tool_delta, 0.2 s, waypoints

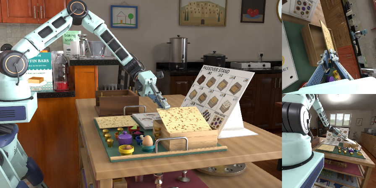R 95 247 1119, 47 49 -73, 13 -86 -50, 7. Base. Camera 376, 0 17 98, 100 -1 0

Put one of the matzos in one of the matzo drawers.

R498481505513500503511 B500500500
